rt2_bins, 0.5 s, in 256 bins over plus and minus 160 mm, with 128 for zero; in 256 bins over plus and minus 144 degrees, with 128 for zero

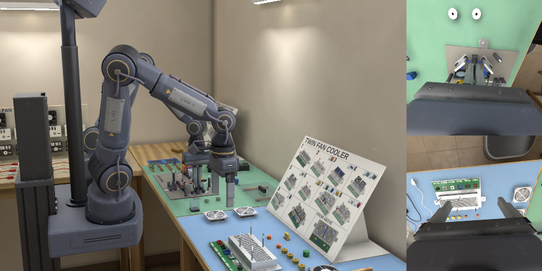R 360 -370 161, 0 0 -100, 0 100 0, 110. L 428 99 52, 0 0 -100, -100 1 0, 4. Base. Camera -68 -1518 605, 30 93 -21, 95 -31 0

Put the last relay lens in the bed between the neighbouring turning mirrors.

0 128 128 128 128 128 128 0 128 128 118 128 128 128 255 128 128 128
